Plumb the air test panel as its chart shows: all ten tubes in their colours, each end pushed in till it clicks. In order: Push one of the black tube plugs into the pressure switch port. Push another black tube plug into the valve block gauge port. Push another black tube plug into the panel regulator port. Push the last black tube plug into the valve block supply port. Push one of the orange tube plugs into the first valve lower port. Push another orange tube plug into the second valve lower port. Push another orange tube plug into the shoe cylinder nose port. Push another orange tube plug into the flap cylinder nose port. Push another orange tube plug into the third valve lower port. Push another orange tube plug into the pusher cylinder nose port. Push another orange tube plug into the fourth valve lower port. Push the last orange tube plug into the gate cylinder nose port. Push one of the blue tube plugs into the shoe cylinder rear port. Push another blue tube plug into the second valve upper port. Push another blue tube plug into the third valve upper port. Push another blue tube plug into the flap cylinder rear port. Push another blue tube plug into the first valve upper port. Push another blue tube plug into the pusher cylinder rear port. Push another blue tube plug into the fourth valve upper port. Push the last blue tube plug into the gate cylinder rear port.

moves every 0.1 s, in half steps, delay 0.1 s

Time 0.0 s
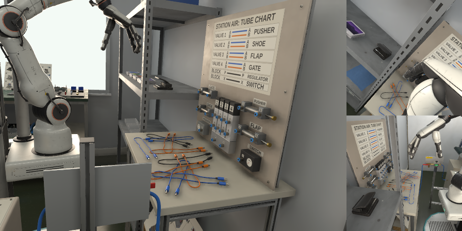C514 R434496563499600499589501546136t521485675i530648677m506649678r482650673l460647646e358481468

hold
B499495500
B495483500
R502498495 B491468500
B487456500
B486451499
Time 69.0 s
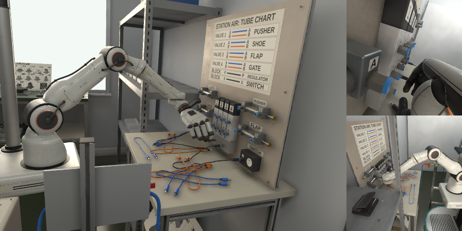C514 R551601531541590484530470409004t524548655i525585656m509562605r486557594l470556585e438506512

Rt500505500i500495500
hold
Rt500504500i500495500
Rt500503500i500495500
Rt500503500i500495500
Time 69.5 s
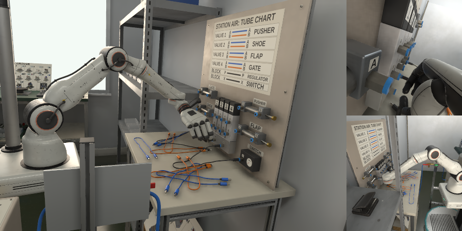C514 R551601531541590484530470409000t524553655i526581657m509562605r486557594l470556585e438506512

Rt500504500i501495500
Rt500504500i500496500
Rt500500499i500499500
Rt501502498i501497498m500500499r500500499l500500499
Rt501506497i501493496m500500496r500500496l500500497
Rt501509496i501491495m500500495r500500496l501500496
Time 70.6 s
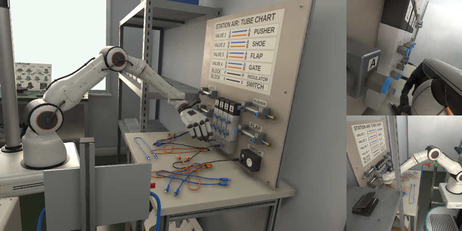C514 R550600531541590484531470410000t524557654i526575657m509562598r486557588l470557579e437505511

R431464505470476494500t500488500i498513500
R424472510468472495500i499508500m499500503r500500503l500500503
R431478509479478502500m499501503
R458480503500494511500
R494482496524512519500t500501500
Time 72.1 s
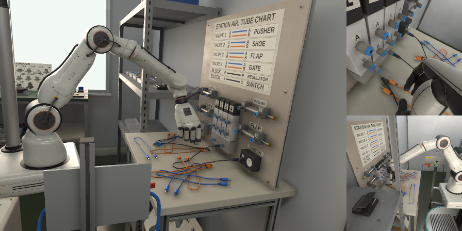C514 R531602534510593535531531410011t524544654i525591657m509562606r486557594l470556585e428489493

R499518498501500504500
R499506498501500502500
hold
hold
hold
R502502499
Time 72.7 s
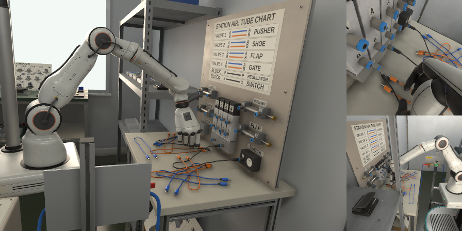C514 R531605535509593537530533410011t524544654i525591657m509562606r486557594l470556585e429490494

R504506499
R504508499
R504506499
R506506500
R506506500
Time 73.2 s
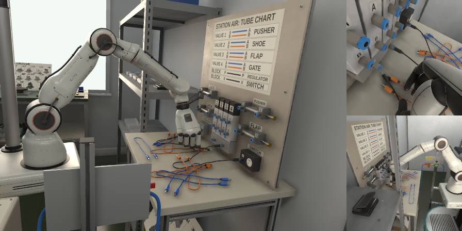C514 R532607535509593537530532410011t524544654i525591657m509562606r486557594l470556585e431492495

R502506499
R499508498
R497510499
R497508499
R497508499
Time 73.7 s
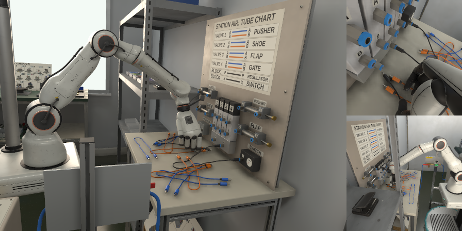C514 R533610535509593537530533410011t524544654i525591657m509562606r486557594l470556585e432492495

R499508498i500499500
R499510498i500499500
R497498499i499499500
R498496501
hold
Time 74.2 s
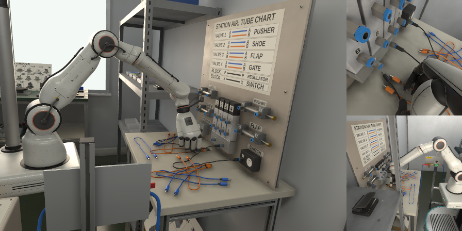C514 R533611535509593536530532410010t524544654i525589656m509562606r486557594l470556585e432493495

hold
Ri500499501
hold
R497500499
R495502498
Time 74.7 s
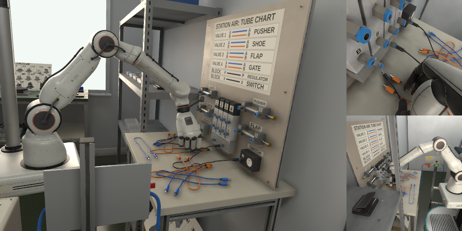C514 R533611535509593536530532410009t524544654i525589657m509562606r486557594l470556585e432493495

R490502495
R479502489i499500500
R466502485i499501500
R461500483
R461502483i499502500
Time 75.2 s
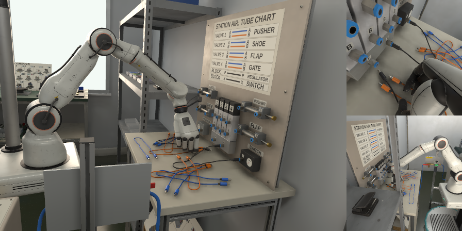C514 R528611532509593537531532410009t524544654i525588656m509562606r486557594l470556585e428489493

R463502482
R463502482
R463502482i499502501
R466502485i499503501
R479502491
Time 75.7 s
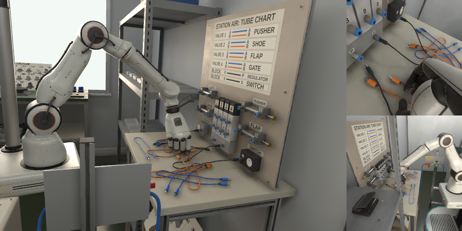C514 R519611528510593536531532410009t524544654i525588656m509562606r486557594l470556585e422485490

R492502495i499503502
hold
hold
R504480500
R510462503
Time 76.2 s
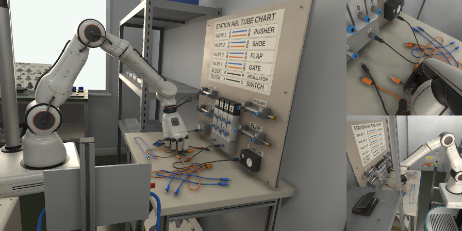C514 R517610527509593536531532410010t524544654i525589657m509562606r486557594l470556585e421484489

R510470503
Ri500499499
R499498498i500498499
R499496498500500500500
hold
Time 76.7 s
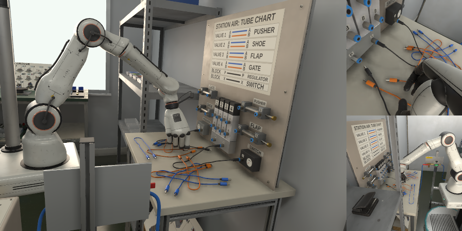C514 R519606528509593536530532410010t524544654i525590657m509562606r486557594l470556585e420484489

hold
hold
hold
hold
hold
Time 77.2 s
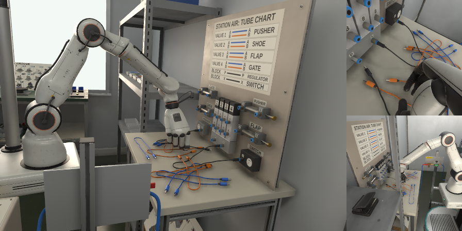C514 R519606528509593536530532410010t524544654i525590657m509562606r486557594l470556585e420484489

hold
hold
R497476499499502498500
R495456498496502495500
R495454504484506487500
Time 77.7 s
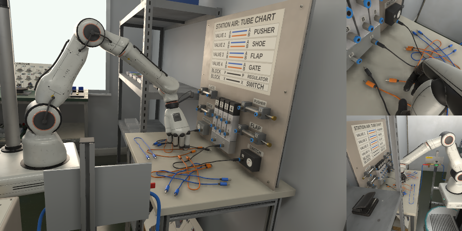C514 R519602528510593536530531410010t524544654i525590657m509562606r486557594l470556585e418483488

R490466508474510478500
R462476502470510471500
R432484483468508467500
R422488476471504464500
R435492480477502462500
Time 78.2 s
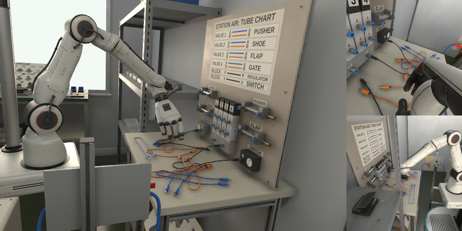C514 R512595526532594514528505404010t524544654i525589657m509562606r486557594l470556585e410480491

R488496502486504469500
R545498523495510481500
R582508529500516494500
R594516526504516505500t500497500i500503499
R596522521508514510500t500495500i499504499
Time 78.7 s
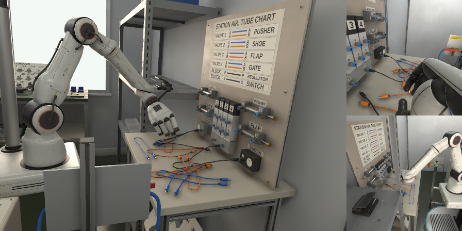C514 R518594528552585500518489402010t524544654i525590657m509562606r486557594l470556585e417486501

R596526517508512510500
R595532513510508509500
R589536509511506506500i500501500
R572536505508504505500
R552534502506502504500
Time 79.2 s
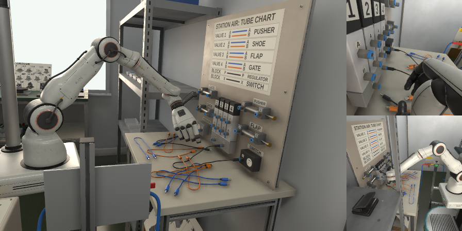C514 R543603533544590501509498400017t524539654i524594656m509562606r486557594l470556585e436502508

R532524501504500500500
R519518499504500499500
R506508500
hold
hold
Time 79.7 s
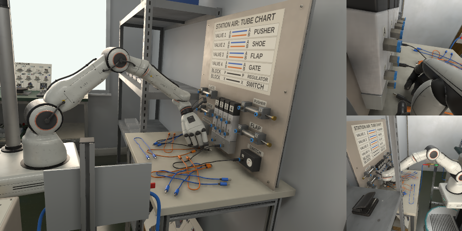C514 R550609534542591503507500400017t524539654i524594656m509562606r486557594l470556585e440507509

R500498500
Rt500503500i500498500
R503500497t500505500i500495500
R507502495
R509504496t500501500i500499500m500500499
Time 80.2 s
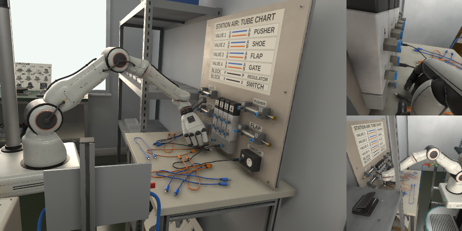C514 R550609534543590503508500400012t524543654i524591656m509562606r486557594l470556585e441507509

R509504496t500499500i500498500m501500500
R509502496t500498500m501500500
R507502497t501503499i501494498m500500497r500500497l500500498
R503504497500498500500t500501500i500499500m499500500r500500501l500499500
R501506497t500501501r500500501l500500501
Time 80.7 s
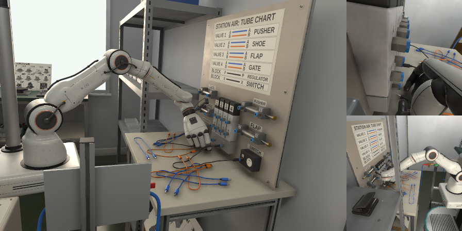C514 R553611533542591503508500400009t524544654i525587656m509562603r486557592l470556583e442509510

R499506498t500500501
R497506499i500501500
R495502498
R492498497
R493498498
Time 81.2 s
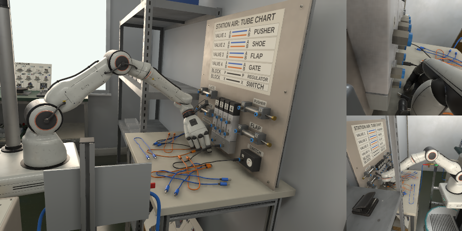C514 R552612533542591504508500400010t524544655i525589656m509562605r486557594l470556585e442509510

R495498498
R496502500
R497508499
R499510498
R499498498
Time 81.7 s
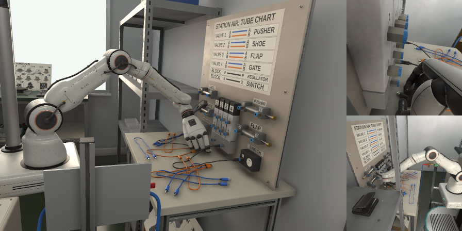C514 R552613533543590504508500400009t525545654i525589656m509562605r486557594l470556585e442509510

hold
hold
hold
hold
hold
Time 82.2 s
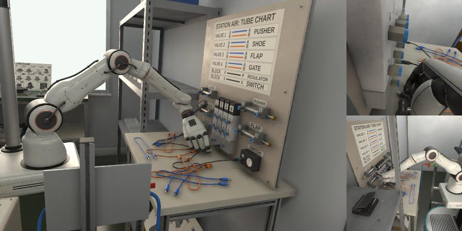C514 R552613533542591504508500400009t525545655i525589656m509562605r486557594l470556585e442509510

Rt499499500
hold
hold
hold
Rt500504500i500497500
R499500498t500505500i500495500
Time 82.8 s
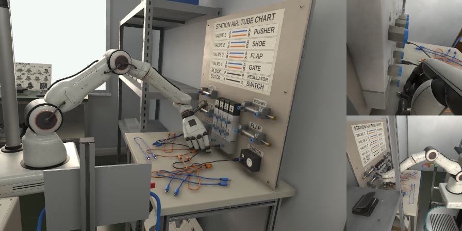C514 R552613533542591504508500400010t524544654i525589656m509562605r486557594l470556585e442509510

R499502496
Rt500503500i501495500
R497502499i501496500
Rt499502500i500496500
R499502498t499503500i500496500
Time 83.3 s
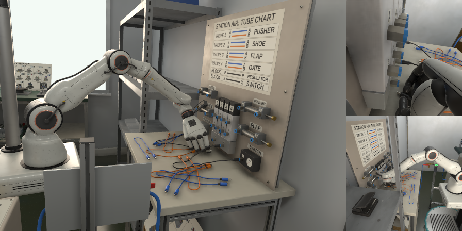C514 R552613533542590504508500400000t525550654i526582656m509561605r486557594l470556585e442509510

Ri500496501
Rt500502499i500497499r500500499l500500499
Rt501507496i501493495m500500496r500500496l501500496
Rt502513493i503488492m500500495
Rt502513494i503488493m500500495r500500496l501501496
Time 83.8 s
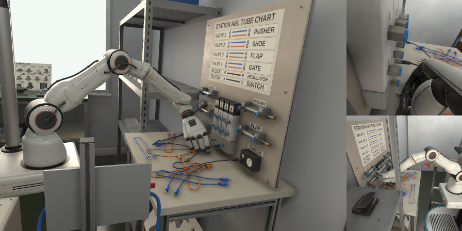C514 R552613533542591504508500400000t525552653i526579655m509562602r486557591l470556582e442509510

Rt501513495i502488494m500500495r500500496l501501496
Rm500500496r500500496
Ri501487494m500500496r500501496l501501497
Rt502514494m500500496r500501496l500501497
Rm500500496r500501496l500501497
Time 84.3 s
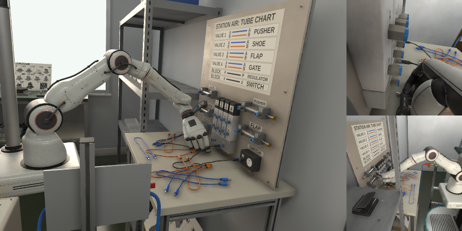C514 R552613533542590504508500400000t525553653i526578656m509562595r486557585l470557577e442509510

Rm500501496r499501496l500501497
hold
Rm500502498r499502498l500501498
hold
hold
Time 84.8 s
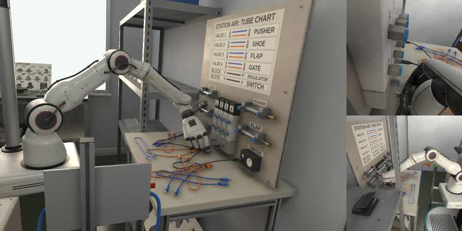C514 R552613533542590504508500400000t525553653i526578656m509563590r486559580l469559573e442509510

Rm500500499r500502499
R497500499
R495498504
R493496509
R490496519t502513494
R487496527t502508497i502492496r500501499
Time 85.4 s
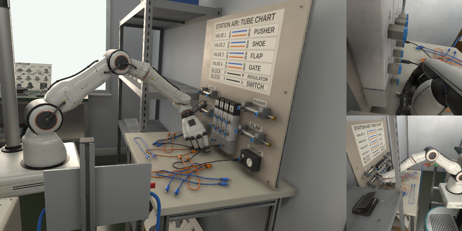C514 R551613535542591504508500400000t525553654i526578656m509564589r486561579l469559572e442509511

R484498530t501505498i501495498
R482498531
R482500531
R485498529
R488498524
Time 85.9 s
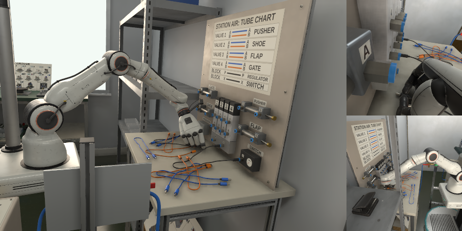C514 R546613544543590503508500400000t525553654i526579656m509564589r486562579l469559572e440511515

R491498516
R494498507
hold
hold
hold
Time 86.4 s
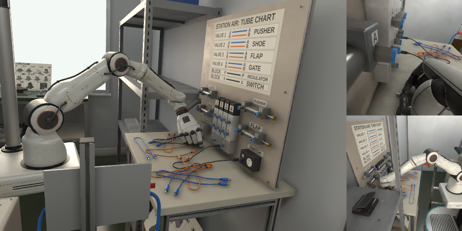C514 R545613547542590503508500400000t525553654i526579656m509564589r486562579l469559572e439512516

hold
R494492496
R489482494499500498500
R481472488495496498500
R474468482490492497500
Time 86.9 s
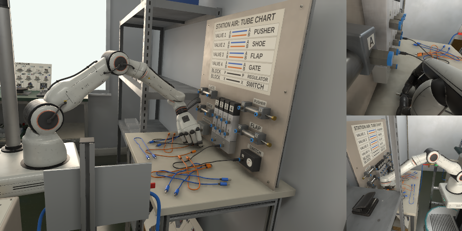C514 R543610546543590503509499400000t525553654i526579656m509564589r486562579l469559572e437508515

R472468477483484496500t502507497i501494496
R475470469478478493500t502508497i502492496
R486462458483476496500t502510496i502491495
R498450449492478501500t502511495i502489494
R506454444503488503500t502512494i502488493
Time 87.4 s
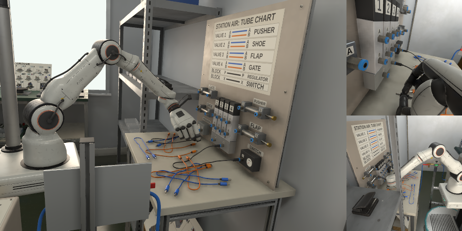C514 R538601537546589499527485405000t525553654i527579656m509564589r486562579l469559572e428495507

R514472447510496505500t502514493i502487492
R525498469t502512494i502488493
R529514493t502511495i502490494
R523518504i502489494
R514512503t502510495i501490495
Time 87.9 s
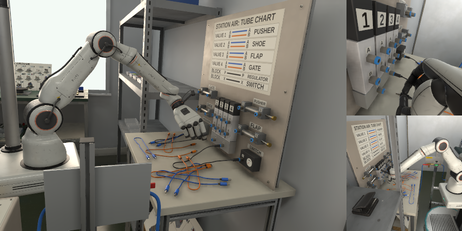C514 R544598530544590505531490406000t525553654i527578656m509564589r486562579l469559572e430494503

Rt502512494i501489494
Rt501508496i501493496
Rt501505497i501495497
R500498500502500499500
hold
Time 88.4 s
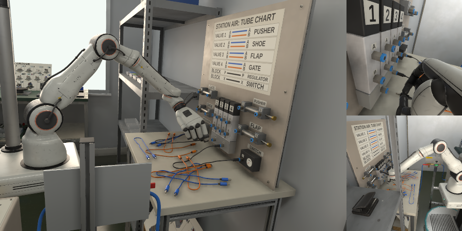C514 R545600530544590505531490406000t525553654i526579656m509564589r486562579l469559572e431495503

R499498498
hold
hold
hold
hold
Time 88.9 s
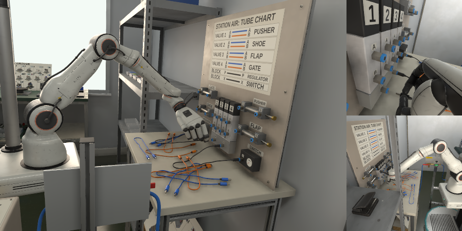C514 R545600530544590505531490405000t525553654i526579656m509564589r486562579l469559572e431495503

hold
R504498500499498503500t501508497i501493497
R509500501
R511502502499500503500
R510502503499500503500t502508497i502492496
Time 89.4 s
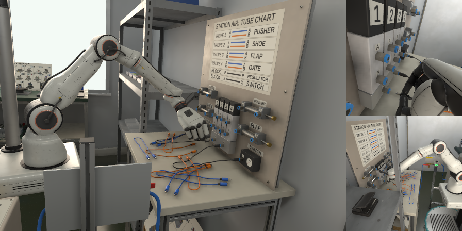C514 R547600531543590505532490406000t525553654i526579656m509564589r486562579l469559572e431496503

R510500503500500504500
R510498503500500504500
R506498500i501492496
hold
R499498498
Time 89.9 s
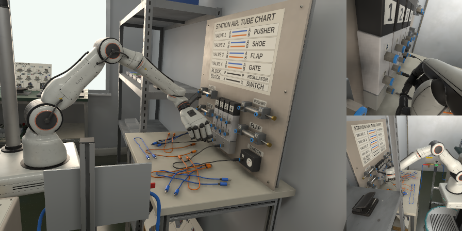C514 R549601532540592504532490406000t525553654i527578656m509564589r486562579l469559572e434498505

hold
hold
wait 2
R499498498
R502496499
R504496500
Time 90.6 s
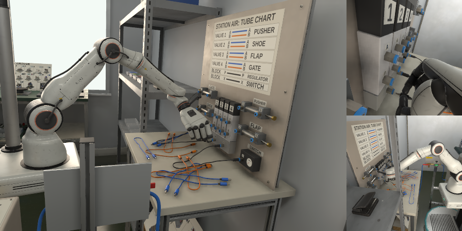C514 R549600532540592504532490406000t525553654i526578656m509564589r486562579l469559572e434498505

R504498500
R504498500
R504496500
R504498499
hold
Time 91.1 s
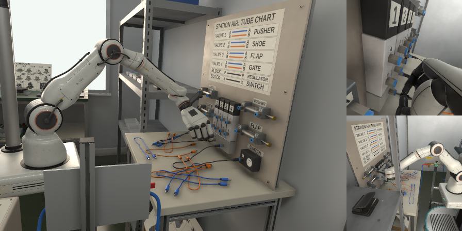C514 R551600532540592504532490406000t525553654i526578656m509564589r486562579l469559572e435499505

hold
Rt501509496i501491496
R500498500i501492496
hold
hold
